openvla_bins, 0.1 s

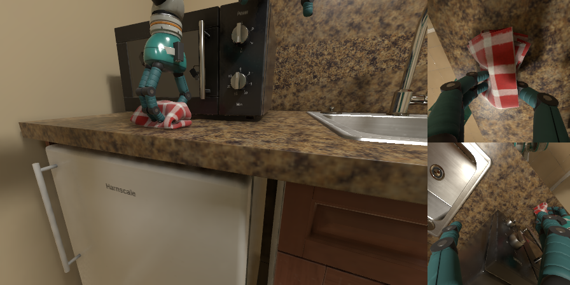R 127 -271 317, 0 97 26, -92 10 -38, 126, tips 0 -75 146, 12 74 147, -12 74 147. L -98 -60 356, -4 98 21, 59 -14 79, 31, tips 0 23 144, 12 -24 147, -12 -26 147. Camera 970, 0 -97 -26

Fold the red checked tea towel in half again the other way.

128 128 128 128 128 128 255 128 128 128 128 128 128 128 128 128 128 129 128 137 130 122 63 128 128 128 128 128 128 128 128 128
